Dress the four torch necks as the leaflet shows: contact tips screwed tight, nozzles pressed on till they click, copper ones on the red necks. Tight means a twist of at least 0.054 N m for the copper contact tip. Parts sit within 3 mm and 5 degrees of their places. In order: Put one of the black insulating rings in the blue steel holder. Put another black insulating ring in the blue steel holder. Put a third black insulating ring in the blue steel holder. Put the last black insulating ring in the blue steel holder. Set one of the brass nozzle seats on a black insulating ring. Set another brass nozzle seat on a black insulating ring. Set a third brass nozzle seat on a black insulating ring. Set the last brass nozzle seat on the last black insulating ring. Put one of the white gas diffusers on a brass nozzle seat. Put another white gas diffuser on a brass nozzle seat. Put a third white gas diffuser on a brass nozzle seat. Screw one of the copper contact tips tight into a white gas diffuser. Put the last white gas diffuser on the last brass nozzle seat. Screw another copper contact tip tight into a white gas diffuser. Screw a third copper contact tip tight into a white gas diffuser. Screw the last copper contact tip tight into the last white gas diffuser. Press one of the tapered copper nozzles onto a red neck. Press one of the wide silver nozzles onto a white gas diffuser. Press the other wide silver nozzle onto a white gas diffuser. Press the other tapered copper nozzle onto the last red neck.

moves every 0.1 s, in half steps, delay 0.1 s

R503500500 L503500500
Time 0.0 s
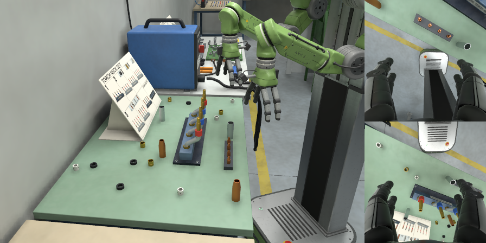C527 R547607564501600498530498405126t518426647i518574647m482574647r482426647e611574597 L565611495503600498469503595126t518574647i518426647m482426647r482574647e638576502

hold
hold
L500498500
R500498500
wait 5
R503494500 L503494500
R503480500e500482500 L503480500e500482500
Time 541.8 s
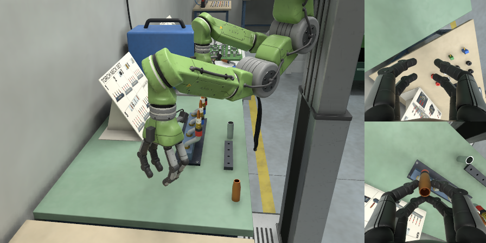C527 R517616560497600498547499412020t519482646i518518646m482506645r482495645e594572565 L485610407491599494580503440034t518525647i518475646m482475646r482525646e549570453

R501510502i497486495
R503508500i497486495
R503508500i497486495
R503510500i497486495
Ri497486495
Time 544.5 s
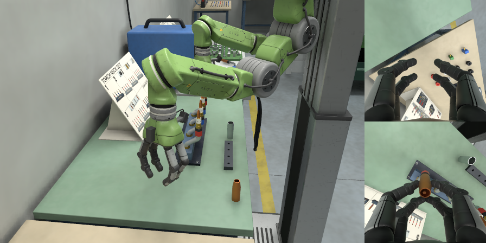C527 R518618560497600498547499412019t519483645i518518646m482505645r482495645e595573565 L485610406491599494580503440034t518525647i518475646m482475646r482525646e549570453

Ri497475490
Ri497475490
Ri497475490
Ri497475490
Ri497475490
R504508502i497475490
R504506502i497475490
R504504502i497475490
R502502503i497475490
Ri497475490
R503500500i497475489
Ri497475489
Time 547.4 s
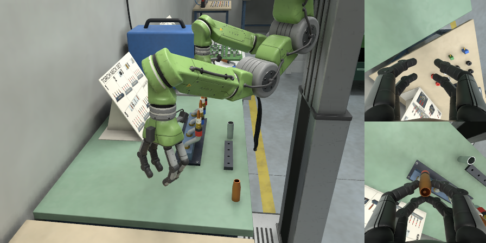C527 R518617560497600497547499412019t519483646i518518646m482505645r482495645e595573565 L485610407491599494580503440034t518525647i518475646m482475646r482525646e549570453

Ri497475489
R503496500t500517492i497475489
Ri497475489
Ri497475489
Ri497475489
Ri497475489
Ri497475489
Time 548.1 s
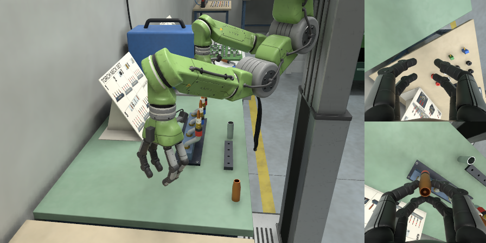C527 R518617560497600497547499412020t519483646i518519647m482505645r482495645e595573565 L485610407491599494580503440034t518525647i518475646m482475646r482525646e549570453

Rt500514494i497479492m500482490r500518490
Rt500505498i499492498m500493497r500507497
Rt500499500i500501500m500501500r500499500
Rm500501500r500499500
Rt500498500i500501500m500501500r500498500
Rt500498500i500501500m500502500r500498500
Rt500495500i500505500m500506500r500494500
Rt500489500i500511499m500518500r500482500
Rt500489501i500511500m500520501r500480501
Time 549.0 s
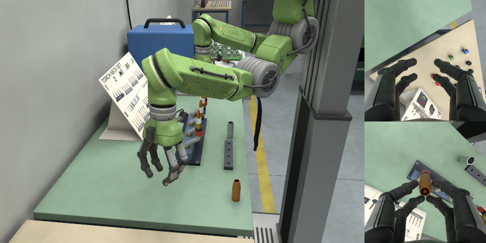C527 R518617560497600497547499412033t519475646i518524647m482513646r482487646e595573565 L485610407491599494580503440034t518525647i518475646m482475646r482525646e549570453

Rt500493501i500506500m500517501
Rt500499500i500501500r500491500
Rr500496500
hold
hold
R501492502
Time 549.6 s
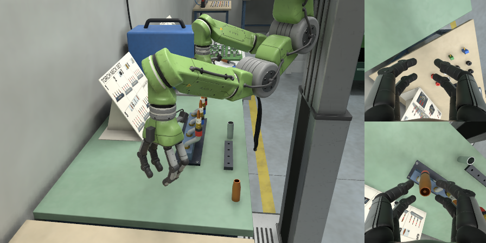C527 R518617560497600497547499412044t519470646i518530647m482529647r482471646e595573565 L485610407491599494580503440034t518525647i518475646m482475646r482525646e549570453

R501482502
R501472502
R500466503
R500460503
R497458502
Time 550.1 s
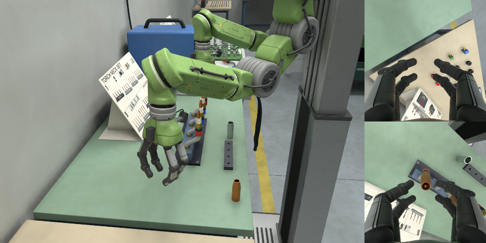C527 R517610560497600497547499412044t519470646i518530647m482530647r482471646e593570565 L485610407491599494580503440034t518525647i518475646m482475646r482525646e549570453

R482462505
R466472511500502497500t500499500i500501500m500501500r500498500
R451484514500504497500
R439494518500504500500r500499500
R433498522500506500500m500501500
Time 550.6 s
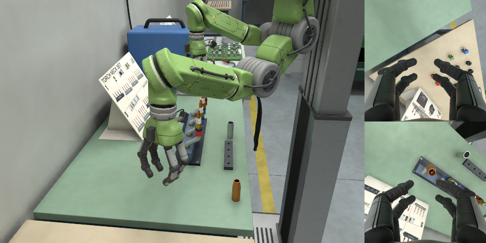C527 R509603562498600498545499411045t519469646i518531647m482530647r482469646e581566564 L485610406491599494580503440034t518525647i518475646m482475646r482525646e549570453

R431498524500508500500
R433496522500508500500
R433498522502508499500
R429506525503508500500
R428514526501508502500
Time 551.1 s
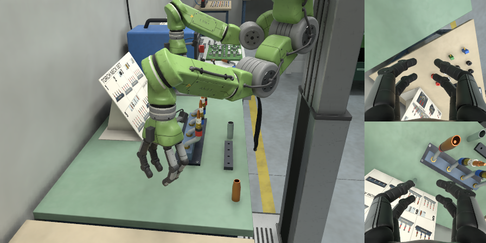C527 R489603568500600498539498408046t519469646i518531647m482531647r482469646e561565566 L485610407491599494580503440034t518525647i518475646m482475646r482525646e549570453

R433526522500506500500
R438538519500506500500
R450550515501508502500
R462558512e472516505 Le499498498
R474566508500504503500
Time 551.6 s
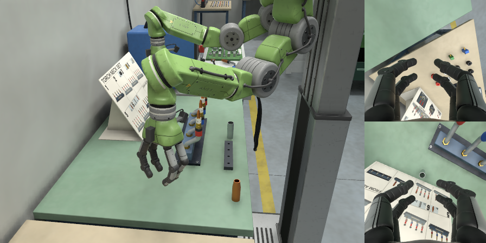C527 R472613573502600498533498406046t519469646i518531647m482531647r482469646e546568568 L485610407491599494580503440034t518525647i518475646m482475646r482525646e549569453

R486570505500504503500
R495568503
R501564502
R503558500
R506556501
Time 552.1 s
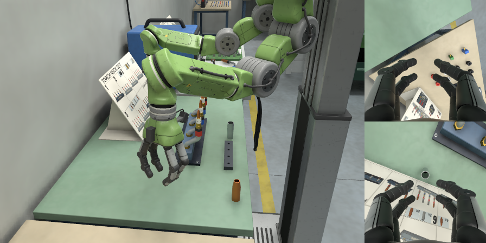C527 R469631574502600498531498405046t519469646i518531647m482531647r482469646e545573568 L485610407491599494580503440034t518525647i518475646m482475646r482525646e549569453

R503548500
R504544499
R504536499
R504528502
R502522503
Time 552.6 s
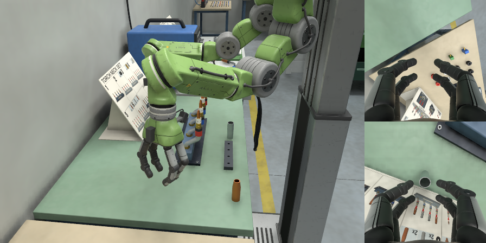C527 R469643574501600498531498405046t519469646i518531647m482531647r482469646e545576568 L485610407491599494580503440034t518525647i518475646m482475646r482525646e549569453

R502520503
R501512502
R501506502
hold
hold
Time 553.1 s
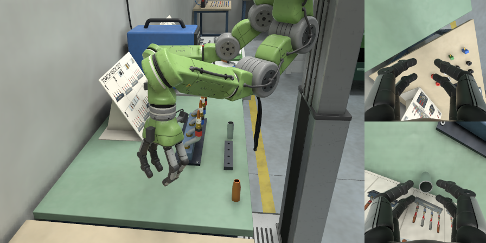C527 R469647574501600498531498405046t519469646i518531647m482531647r482469646e545576568 L485610407491599494580503440034t518525647i518475646m482475646r482525646e549569453

hold
R504504499
R504508499
R504508499
R503506500
R503506500
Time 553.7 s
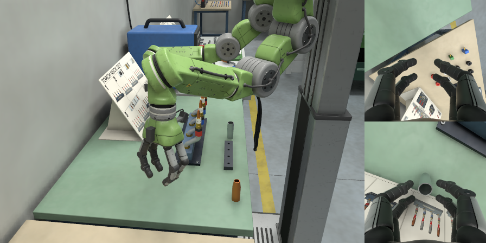C527 R469649574501600498531498405046t519469646i518531647m482531647r482469646e545577568 L485610407491599494580503440034t518525647i518475646m482475646r482525646e549569453

R503504500
hold
hold
R503500500t500502500i500497500m500497500r500502500
Rt500504500i500495500m500495500r500505500
hold
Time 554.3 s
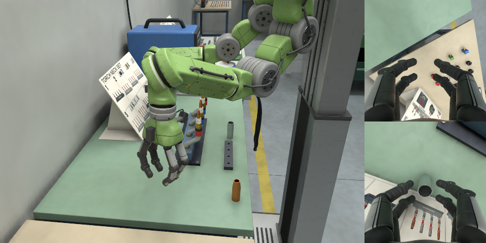C527 R469650574501600498531498405042t519471646i518529647m482529647r482471646e545577568 L485610407491599494580503440034t518525647i518475646m482475646r482525646e549569453

Rt500504500i500495500m500495500r500504500
Rt500504500i500495500m500495500r500504500
Rt500504500i500495500m500495500r500504500
Rt500504500i500495500m500495500r500504500
Rt500504500i500495500m500495500r500504500
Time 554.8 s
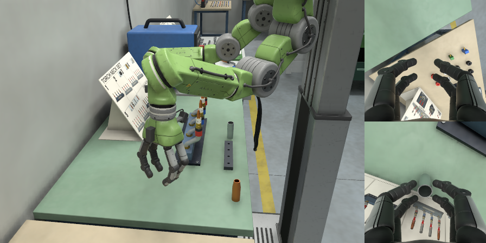C527 R469650574501600498531498405029t519477646i518522647m482522646r482477646e545577568 L485610407491599494580503440034t518525647i518475646m482475646r482525646e549569453

Rt500504500i500495500m500495500r500504500
Rt500504500i500495500m500495500r500504500
Rt499504500i500499500m500495500r500504500
Rt499499500m500495500r500504500
Ri500500499m500495500r500504500
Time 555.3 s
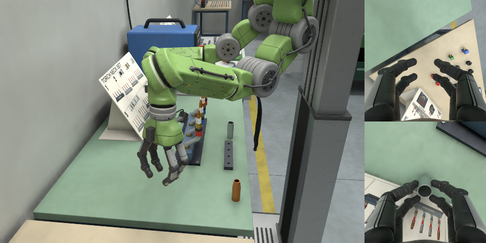C527 R469650574501600498531498405023t518480647i518520647m482515647r482483646e545577568 L485610406491599494580503440034t518525647i518475646m482475646r482525646e549569453

Rm500495500r500504500
Rm500495500r500504500
Rm500495500r500504500
Rm500495500r500504500
Rm500495500r500504500
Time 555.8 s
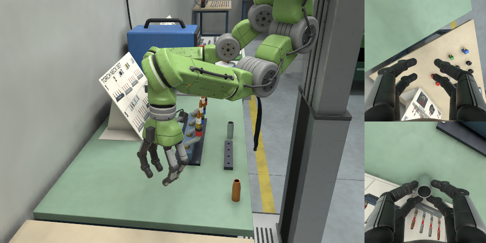C527 R469650574501600498531498405025t518479646i518520646m482508647r482488646e545577568 L485610407491599494580503440034t518525647i518475646m482475646r482525646e549569453

Rr500504500
Rr500504500
Rr500505500
Rr500505500
Rt500504499i500495499m500494497r500505498
Rt500508498i500489497m500487494r500510495
Rt500511496i500484494m500483491r500514492
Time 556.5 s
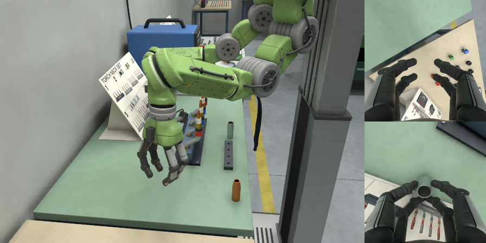C527 R469650574501600498531498405023t518480646i518519646m482505647r482493647e545577568 L485610407491599494580503440034t518525647i518475646m482475646r482525646e549569453

hold
Rm500484492r500515493
Ri500486495
hold
hold
R501488502
